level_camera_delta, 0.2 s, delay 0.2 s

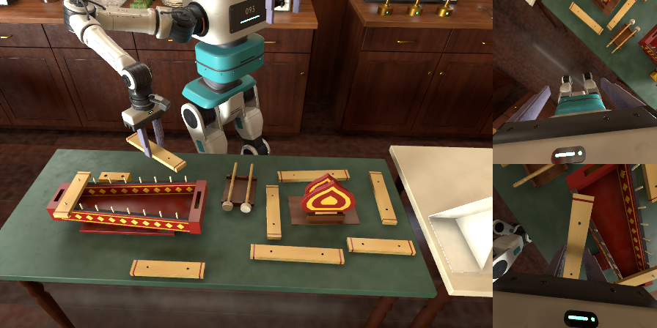R -294 702 836, 0 100 1, -62 1 -79, 41. L 125 391 1163, 0 100 0, -69 0 -72, 128. Base. Camera 871, 0 68 74, 100 0 0

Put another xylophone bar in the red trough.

R502493439499545501490 L500500500 B500500500
